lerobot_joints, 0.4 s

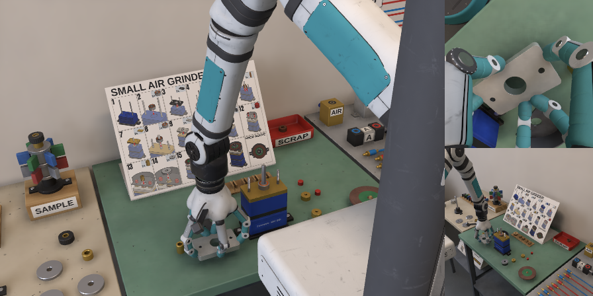R joints -21 47 113 0 19 22, 491 168 39, 1 0 -100, 100 -2 1, 46, tips 0 -39 146, 52 -17 146, 8 26 143, -9 26 143, -53 -17 146. Torso joints 830. Base. Camera -272 417 775, 80 -29 -53, -37 -93 -5
{"j1.pos": -21.2, "j2.pos": 47.0, "j3.pos": 113.3, "j4.pos": 0.4, "j5.pos": 19.2, "j6.pos": 22.0, "grip.pos": 29, "thumb_x.pos": 0.0, "thumb_y.pos": -39.0, "thumb_z.pos": 146.5, "index_x.pos": 51.9, "index_y.pos": -17.0, "index_z.pos": 146.2, "middle_x.pos": 8.4, "middle_y.pos": 26.0, "middle_z.pos": 142.9, "ring_x.pos": -8.6, "ring_y.pos": 26.0, "ring_z.pos": 142.8, "little_x.pos": -53.2, "little_y.pos": -17.4, "little_z.pos": 146.3, "t1.pos": 830.0, "forward.pos": 0.0, "left.pos": 0.0, "turn_left.pos": 0.0}

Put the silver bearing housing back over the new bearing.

{"j1.pos": -18.9, "j2.pos": 33.2, "j3.pos": 117.6, "j4.pos": 0.3, "j5.pos": 28.8, "j6.pos": 19.8, "grip.pos": 20, "thumb_x.pos": 0.0, "thumb_y.pos": -6.1, "thumb_z.pos": 128.5, "index_x.pos": 5.9, "index_y.pos": -1.1, "index_z.pos": 126.2, "middle_x.pos": 11.8, "middle_y.pos": -11.2, "middle_z.pos": 125.1, "ring_x.pos": -12.0, "ring_y.pos": -10.1, "ring_z.pos": 125.1, "little_x.pos": -7.1, "little_y.pos": -0.4, "little_z.pos": 127.3, "t1.pos": 830.0, "forward.pos": -0.1, "left.pos": -0.2, "turn_left.pos": 0.0}
